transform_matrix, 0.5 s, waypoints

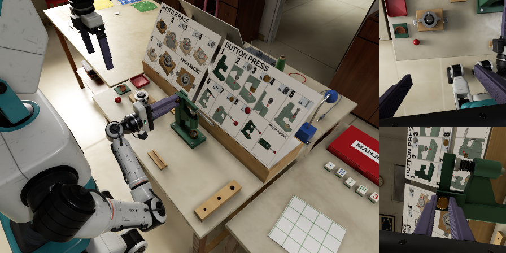R 533 -3 192, 100 -7 0, 0 -1 -100, 24. L 379 225 343, 0 0 -100, 0 -100 0, 128. Base. Camera 107 -556 833, 44 49 -75, 74 -67 0
right matrix: -0.068 -0.004 0.998 0.533 -0.998 -0.005 -0.068 -0.003 0.005 -1.000 -0.004 0.192; gripper: 0.024
left matrix: 1.000 0.001 0.001 0.379 0.001 -1.000 0.000 0.225 0.001 0.000 -1.000 0.343; gripper: 0.128
base: 0.000 0.000 0.000

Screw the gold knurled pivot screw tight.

right matrix: -0.069 -0.001 0.998 0.532 -0.998 -0.008 -0.069 -0.003 0.008 -1.000 -0.001 0.192; gripper: 0.038
left matrix: 1.000 0.001 0.002 0.379 0.001 -1.000 0.000 0.225 0.002 0.000 -1.000 0.343
base: -0.001 0.000 0.000
